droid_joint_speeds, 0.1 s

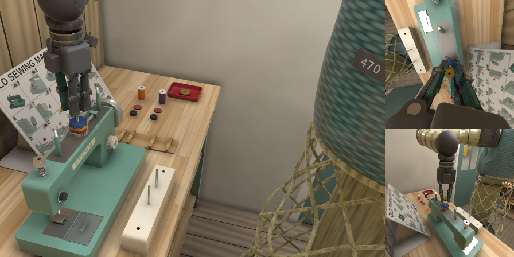R joints 84 81 81 125 80 78 -157, 541 -427 274, 0 0 -100, 37 -93 0, 21. Torso joints 843. Base. Camera 634 264 694, -41 -70 -58, -89 45 9

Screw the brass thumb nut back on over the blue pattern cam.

[-0.04, -0.01, -0.06, -0.03, -0.06, -0.08, 0.00, 0.89, 0.000, 0.000, 0.000, 0.00]
